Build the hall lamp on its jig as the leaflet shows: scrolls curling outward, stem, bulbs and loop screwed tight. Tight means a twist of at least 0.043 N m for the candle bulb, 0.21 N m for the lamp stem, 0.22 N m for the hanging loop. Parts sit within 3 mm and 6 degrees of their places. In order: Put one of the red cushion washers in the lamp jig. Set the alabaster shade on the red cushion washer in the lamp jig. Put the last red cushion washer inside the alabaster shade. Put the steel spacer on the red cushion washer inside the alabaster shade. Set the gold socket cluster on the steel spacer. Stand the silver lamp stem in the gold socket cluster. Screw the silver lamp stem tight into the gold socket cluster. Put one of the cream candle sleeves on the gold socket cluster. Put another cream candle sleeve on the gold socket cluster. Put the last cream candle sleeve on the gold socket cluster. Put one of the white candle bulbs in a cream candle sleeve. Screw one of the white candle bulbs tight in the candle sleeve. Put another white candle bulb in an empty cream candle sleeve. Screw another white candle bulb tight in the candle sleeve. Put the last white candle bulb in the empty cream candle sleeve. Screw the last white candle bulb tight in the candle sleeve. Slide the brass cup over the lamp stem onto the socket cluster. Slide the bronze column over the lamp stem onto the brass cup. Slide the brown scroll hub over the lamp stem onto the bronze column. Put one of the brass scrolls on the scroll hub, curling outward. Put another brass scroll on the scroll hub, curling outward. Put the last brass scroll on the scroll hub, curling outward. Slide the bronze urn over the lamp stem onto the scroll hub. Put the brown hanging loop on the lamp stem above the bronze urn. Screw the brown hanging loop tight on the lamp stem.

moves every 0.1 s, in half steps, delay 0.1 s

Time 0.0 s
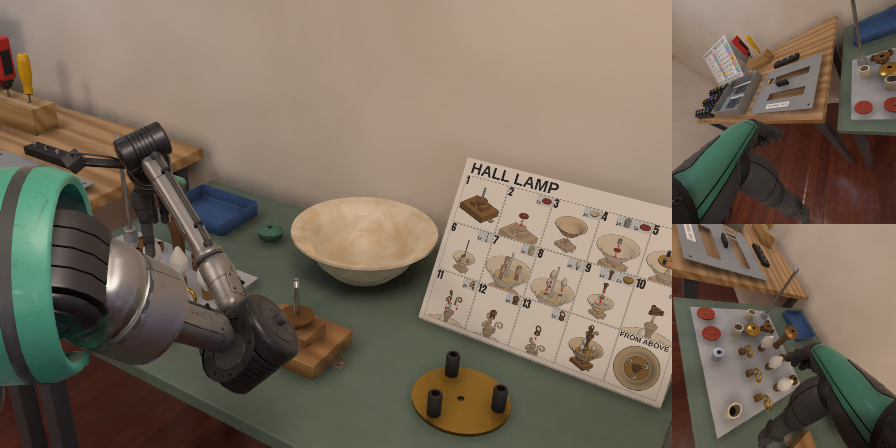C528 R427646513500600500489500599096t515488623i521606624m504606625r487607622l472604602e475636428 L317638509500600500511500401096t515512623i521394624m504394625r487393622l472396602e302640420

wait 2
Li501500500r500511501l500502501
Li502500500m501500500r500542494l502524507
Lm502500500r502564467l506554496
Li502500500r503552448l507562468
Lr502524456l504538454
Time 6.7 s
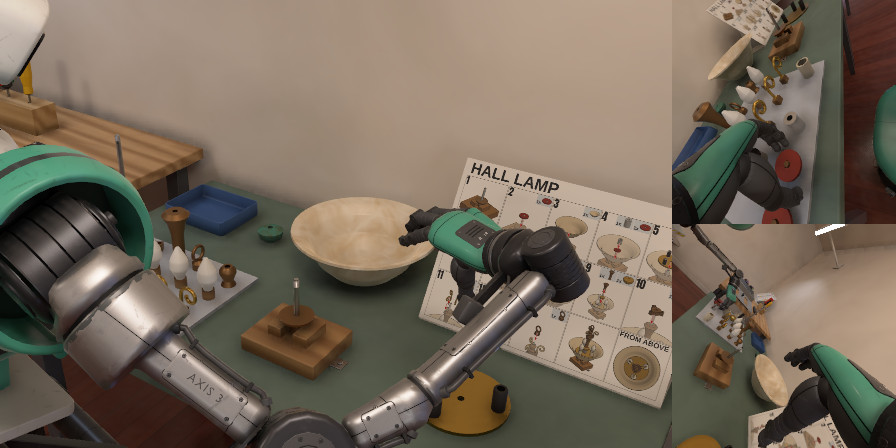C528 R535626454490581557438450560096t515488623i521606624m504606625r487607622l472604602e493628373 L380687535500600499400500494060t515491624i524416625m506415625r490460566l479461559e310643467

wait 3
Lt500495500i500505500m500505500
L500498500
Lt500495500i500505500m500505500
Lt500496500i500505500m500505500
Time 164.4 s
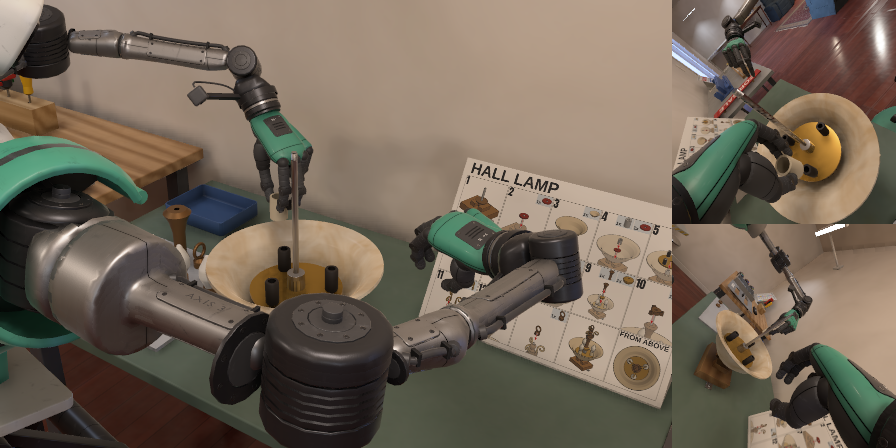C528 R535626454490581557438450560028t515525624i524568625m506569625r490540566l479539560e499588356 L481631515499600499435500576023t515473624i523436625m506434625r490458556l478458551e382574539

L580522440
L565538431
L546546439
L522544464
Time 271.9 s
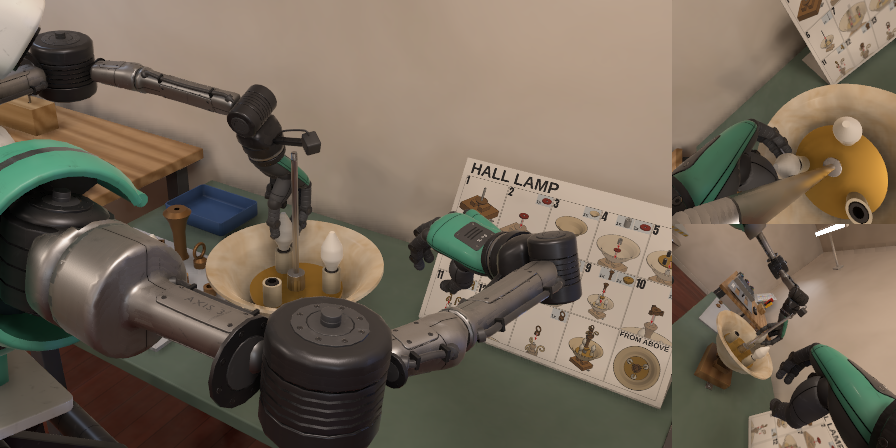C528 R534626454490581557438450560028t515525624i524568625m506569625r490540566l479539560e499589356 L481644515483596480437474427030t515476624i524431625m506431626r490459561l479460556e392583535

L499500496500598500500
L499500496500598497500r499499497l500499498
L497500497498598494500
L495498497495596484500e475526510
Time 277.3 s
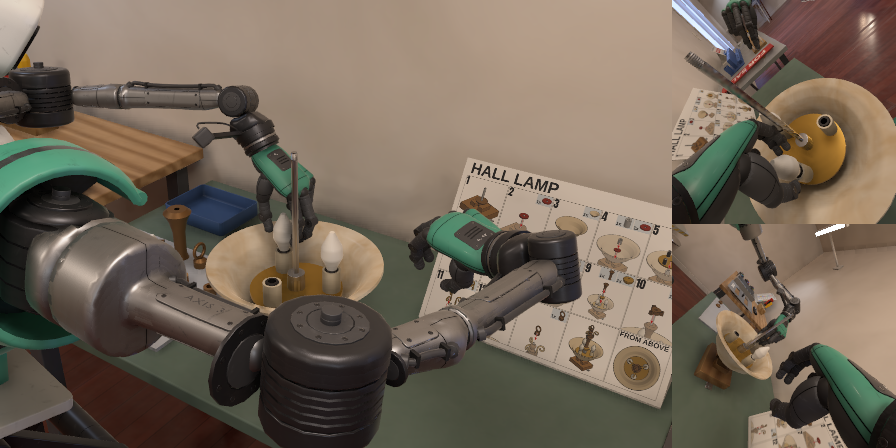C528 R534626454490581557438450560028t515525624i524568625m506569625r490540566l479539560e499588356 L480644513498600501419497559044t515483624i524424626m507424626r490460566l478460559e380597540

L498498501499508498500
L498498501496512495500t500495500i500507500m500506500
L498498504494518492500t500496500i500507500m500506500
L498498504488532489500t500496500i500507500m500506500
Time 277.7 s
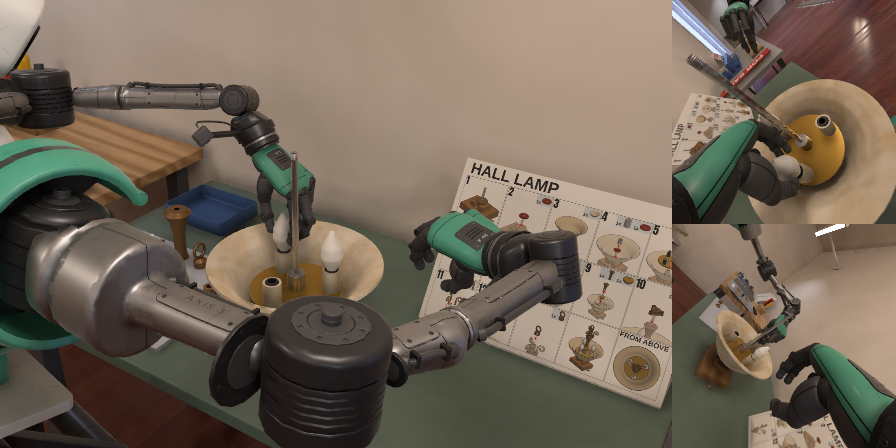C528 R534626453490581557438450560028t515525624i524568625m506569625r490540566l479539560e499588356 L480644513499600500422499563034t515479625i524430626m507430626r490460566l478460559e380598540

L499500506483546485500t500495500i500507500m500503500
L498502507479554484500t500498500i500503499m500503499
L498502507479556484500t499493498i499504498m500504498r500500499
L499502506486556483500t498488497i499507497m500506497r500500497l501500498
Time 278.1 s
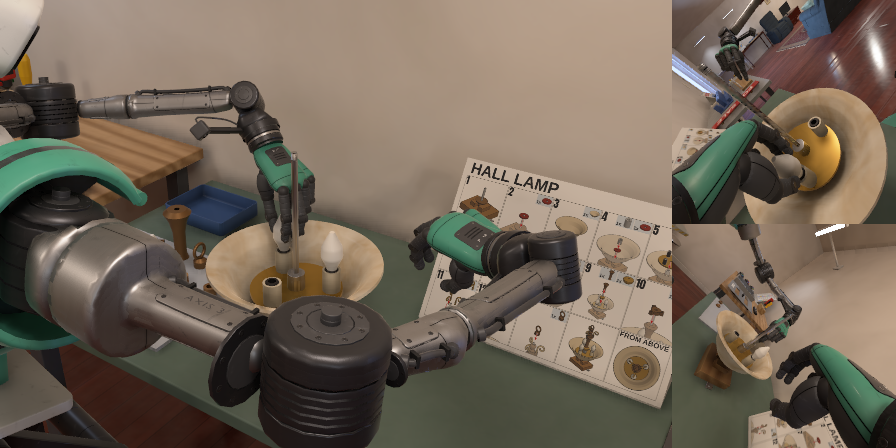C528 R534626453490581557438450560028t515525624i524568625m506569625r490540566l479539560e499588356 L480644514508599488446515583029t517477625i524434627m507433626r490460566l478460559e383604537

L500502503495554481500t498486497i499509498m500507497e551496477
L498500501508554481500t496487497i499509498r500500497l501499497
L500500500500498500500t493488497r500500497
Lt491489497m500507497l500500498
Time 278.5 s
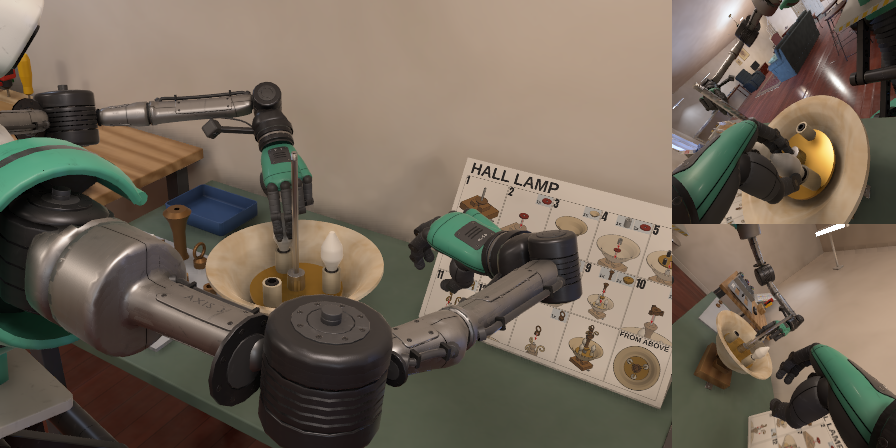C528 R534626453490581557437450560028t515525624i524568625m506569625r490540566l479539560e499588356 L480644514514597479485523596027t521475624i525434626m506433626r490460563l479460557e392604532

L501500502t492488497r500500497l500500498
hold
Lr500499497l500499498
Lt495489497i499506498r500500498
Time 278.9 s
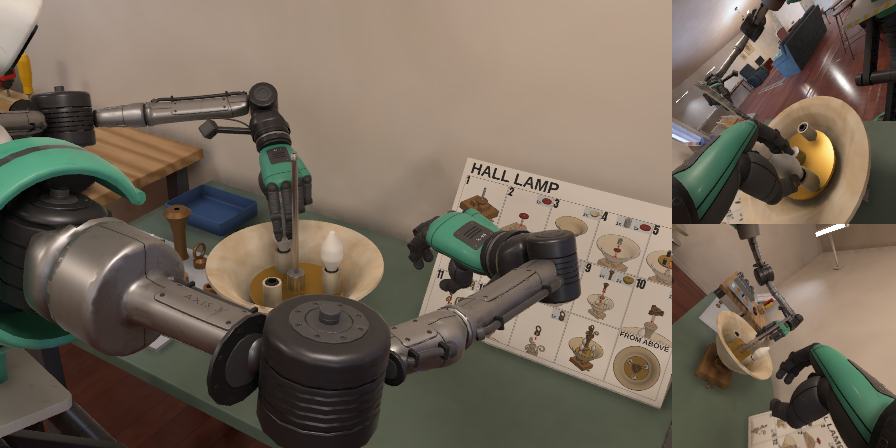C528 R534626454490581557438450560028t515525624i524568625m506569625r490540566l479539560e499588356 L479644514512597478474524593027t518476624i524435626m507432626r490460559l479460554e390605534

Lt498495499i499503499m500503499r500500499
L503498500t500501500i500499500m500499500r500500501l500501501
Li500499500
Lt499501500i500498500m500498500
L503488500t499502500i500498500m500498500
L500472500t499504500i500496500m500496500
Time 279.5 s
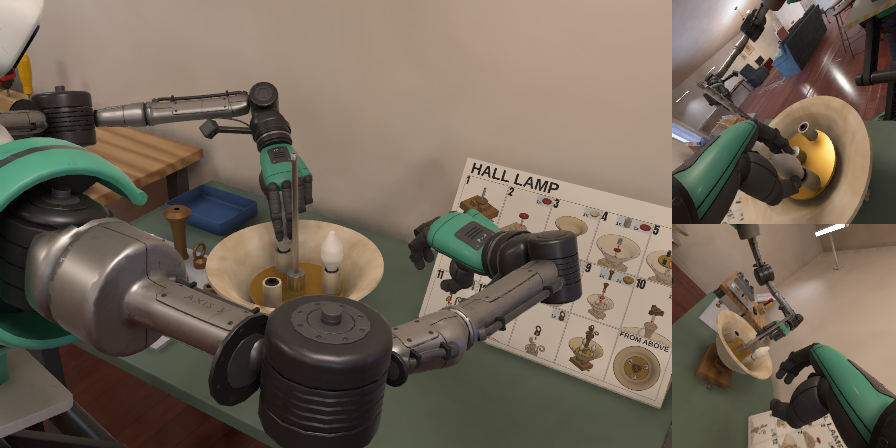C528 R534626454490581557438450560028t515525624i524568625m506569625r490540566l479539560e499588356 L480644514512597478474524593032t519478624i525433626m507431626r491459559l478460554e390605534

L500460500t498510500i499488500m500491500r500500502l500500502
L498456501501498502500t498508500m500491500r500502503l501501503
L494456502503494500500t498504500r500502503
L487462506504488499500t498500500r500500502l501501503
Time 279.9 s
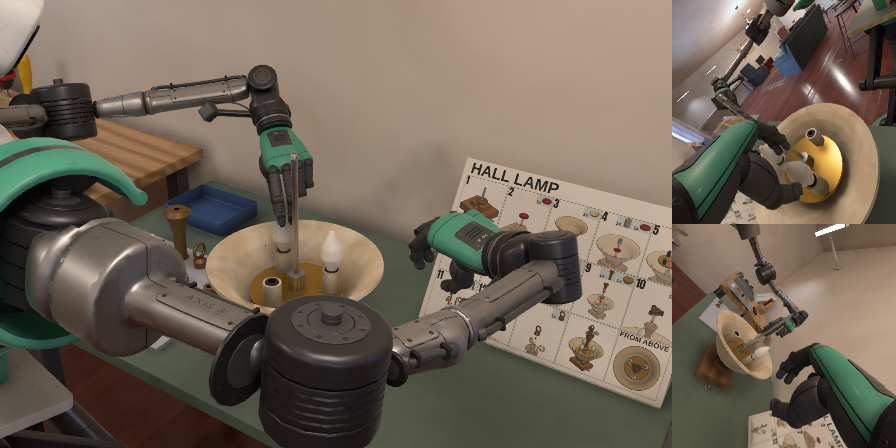C528 R534626453490581557438450560028t515525624i524568625m506569625r490540566l479539560e499588356 L480635515512597479473524593050t517487624i524422626m507421626r491461561l479461556e390602534

L468470518507480499500r500500502l500500502
L447480536510474500500e417488534
L427498546510470500500r500500502l500500501e396492533
L416516552510470500500l500500501e386500525
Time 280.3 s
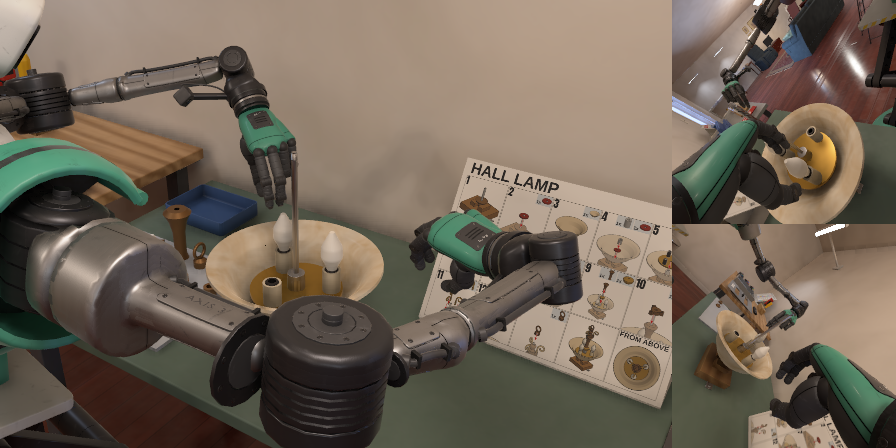C528 R534626453490581557438450560028t515525624i524568625m506569625r490540566l479539560e499588356 L472630520515598488458518589051t515486624i524420626m507420626r491461564l479461559e379600540

L412534553508472501500e385504514
L411544552508474501500r499499501
L411548552510476502500
L409554553508476504500
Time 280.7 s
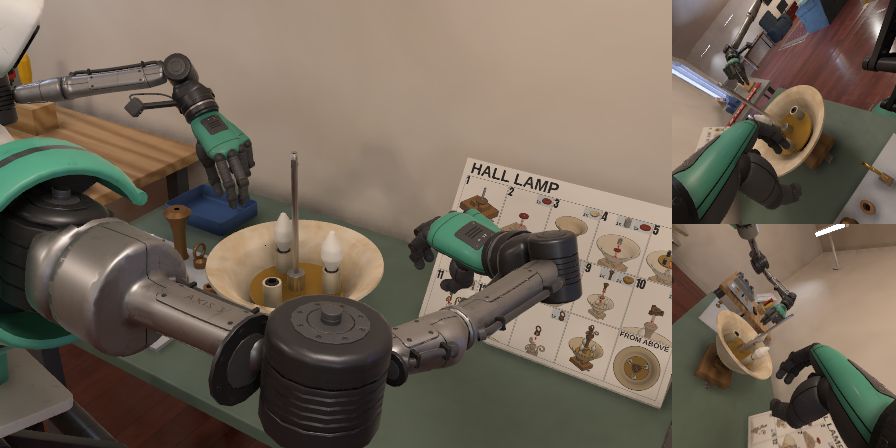C528 R534626454490581557438450560028t515525624i524568625m506569625r490540566l479539560e499588356 L453638532517599498440512579051t515486624i524420626m507420626r490460565l479461559e354600543

L412558551508478504500
L415564548508478504500
L418564548508478504500
L418560551508478504500
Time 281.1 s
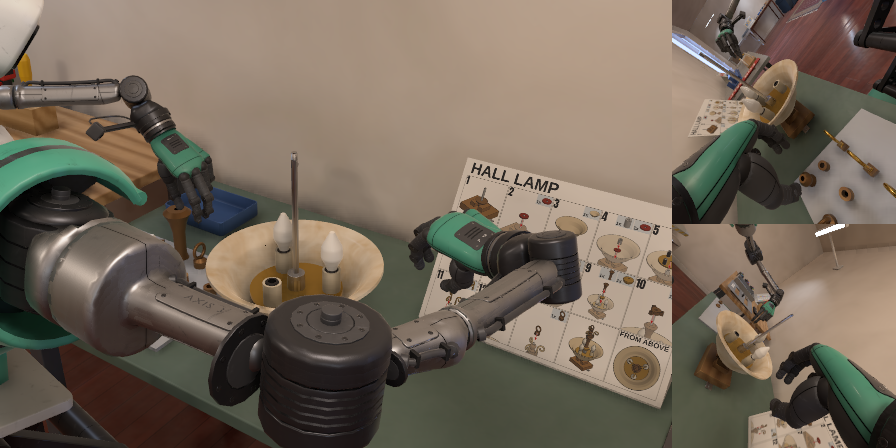C528 R534626454490581557438450560028t515525624i524568625m506569625r490540566l479539560e499588356 L434651543514599507427506569051t515486624i524420626m507420626r490460566l479461559e334600539

L422552550508480504500
L427546546505482503500
L441534535504488502500
L459522523503492503500
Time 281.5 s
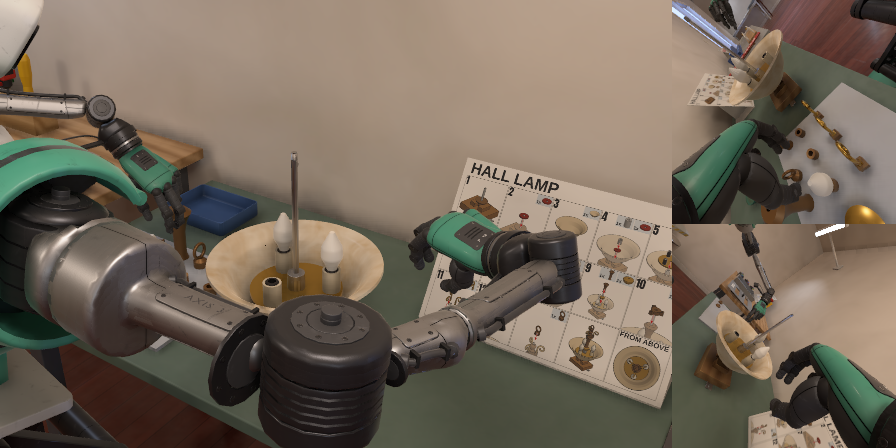C528 R534626453490581557438450560028t515525624i524568625m506569625r490540566l479539560e499588356 L418662554511599513418501558051t515486624i524420626m507420626r490460566l479461559e321596534

L479510512
L493504503
hold
L500500500
Lt500499500i500501500m500501500
L500512500
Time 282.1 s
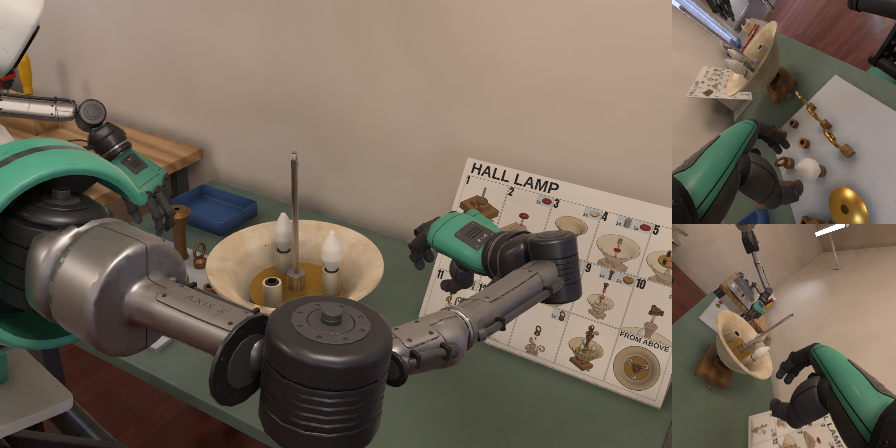C528 R534626454490581557438450560028t515525624i524568625m506569625r490540566l479539560e499588356 L414664556509599514417500556051t515486624i524420626m507420626r490460566l479461559e317595533

L500528497
L502544496
L502554496e508510504
L500550497502500499500
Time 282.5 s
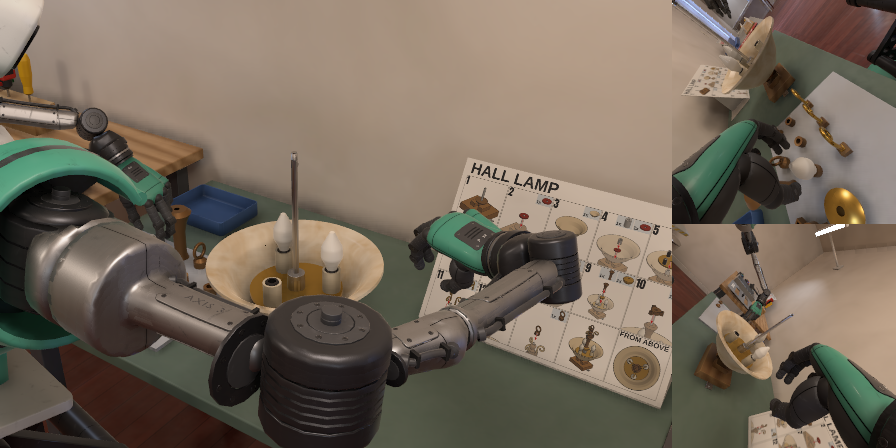C528 R534626453490581557438450560028t515525624i524568625m506569625r490540566l479539560e499588356 L414669556509599514417500556049t515485624i524421626m507421626r490460566l479461559e319597533

L500538500
L499524498
hold
hold
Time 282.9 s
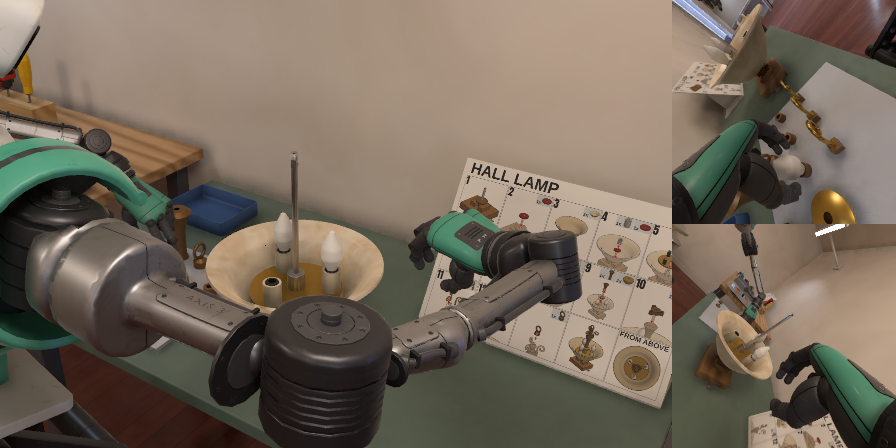C528 R534626454490581557438450560028t515525624i524568625m506569625r490540566l479539560e499588356 L414678555510598515417500556049t515485624i524421626m507421626r490460566l479461559e320599534

Lt500499500i500502500m500502500
Lt500495500i500506500m500506500
hold
Lt500495500i500506500m500506500
Lt500496500i500507500m500506500
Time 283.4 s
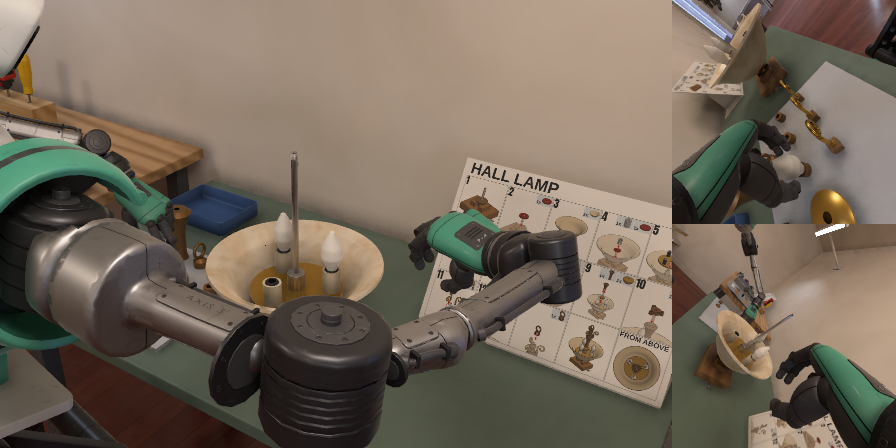C528 R534626453490581557438450560028t515525624i524568625m506569625r490540566l479539560e499588356 L414678555510598515417500556041t515482624i524426626m507426626r490460566l479461559e320599534

Lt500496500i500507500m500506500
Lt500496500i500507500m500506500
Lt500495500i500507500m500506500
Lt500498499i500503499m500502499
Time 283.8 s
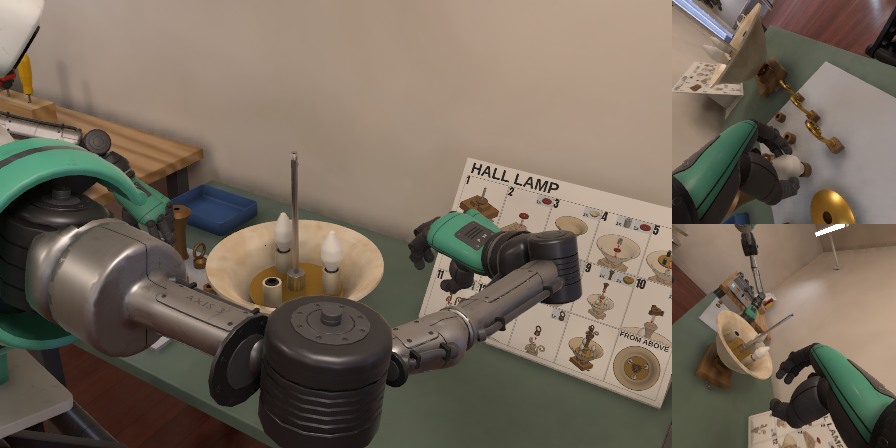C528 R534626453490581557438450560028t515525624i524568625m506569625r490540566l479539560e499588356 L414678555510598515417500556031t515478625i524433626m507432626r490460566l479461559e320599534

Lt500493498i499504498m500503498l500500499
Lt501487497i499505498m499504497r500500497l501500497
Lt501485497i499506498m499505498
Lr500500497
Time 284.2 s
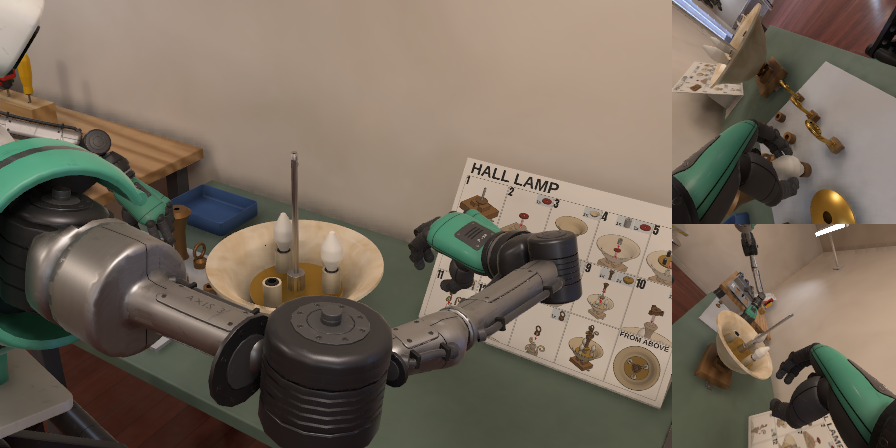C528 R534626454490581557438450560028t515525624i524568625m506569625r490540566l479539560e499588356 L414678555510598515417500556028t515478624i524435625m506434625r490460565l479461558e320599534

Li499507498m500506498r500500497l501499497
L500498500
L500486500r500500497
L500470500r500499497l500500498
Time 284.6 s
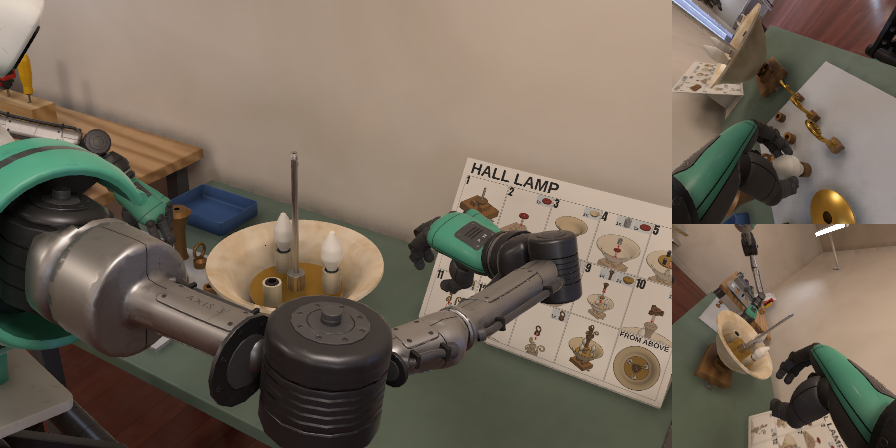C528 R534626454490581557438450560028t515525624i524568625m506569625r490540566l479539560e499588356 L414678555510598515417500556028t515477624i524435625m506434625r490460561l479460555e320599534

L503458495500496500500
L508450488499492498500r500499498l500500498
L524440473499486498500
L542434453500480500500r500499498l500499499
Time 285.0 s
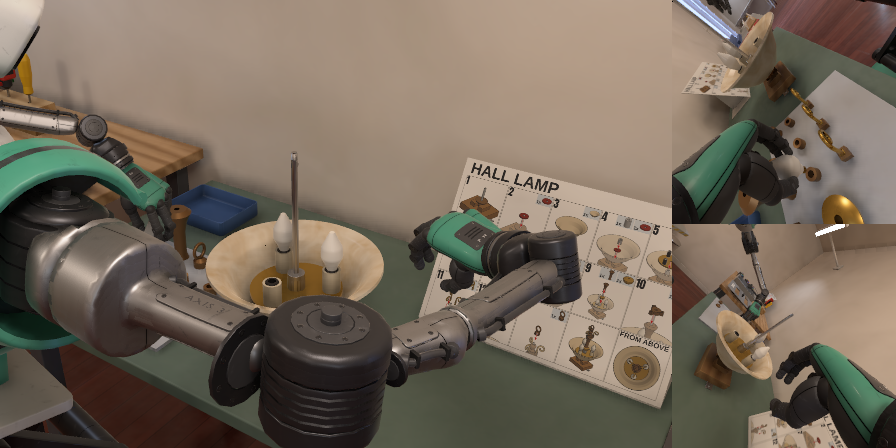C528 R534626454490581557438450560028t515525624i524568625m506569625r490540566l479539560e499588356 L415668554509598515415500552028t515477624i524435625m506434625r490459558l479460552e318596533

L554432436500478500500
L557436428500476500500
L558438422498476501500r500499499l500499499
L559440421497476500500
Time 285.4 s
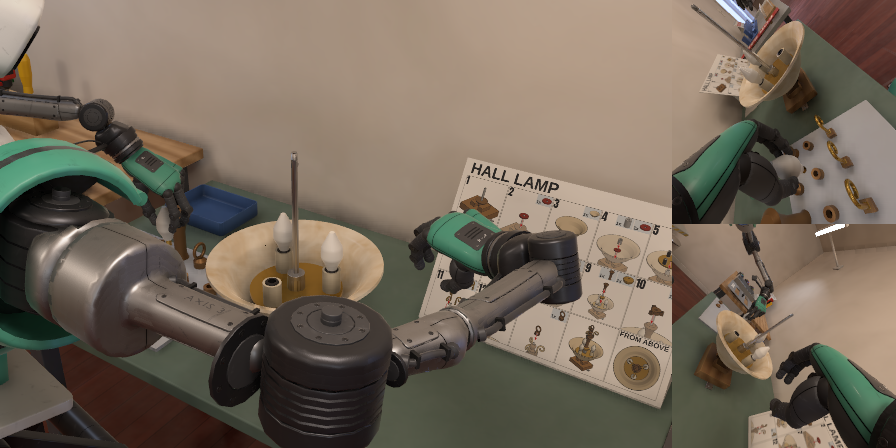C528 R534626453490581557438450560028t515525624i524568625m506569625r490540566l479539560e499588356 L427654540507598517407500537028t515477624i524435625m506434625r490458557l478459552e319594534

L562442421499476498500e556512524
L568444422500476500500e574514530
L572450421500476500500e595518531
L572458421500474500500
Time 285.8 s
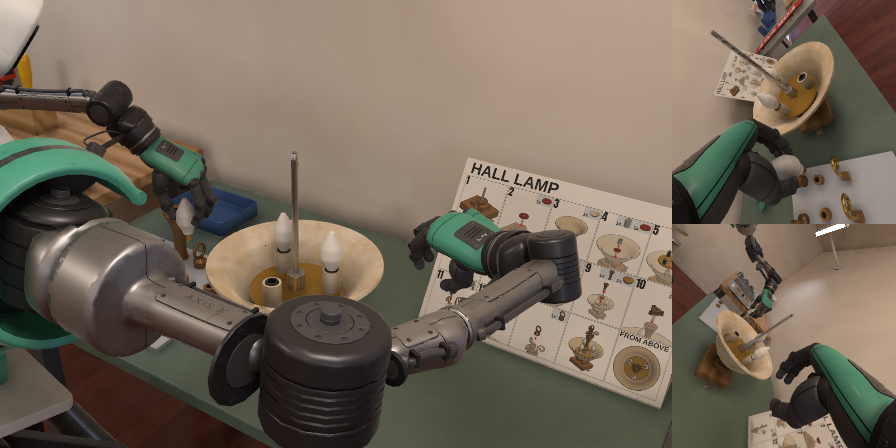C528 R534626453490581557438450560028t515525624i524568625m506569625r490540566l479539560e499588356 L440642523504598517402500521028t515477624i524435625m506434625r490458556l478458551e330597539

L568460425500474500500
L561462430499476498500
L564466430499476498500
L573470428500472500500e638498489
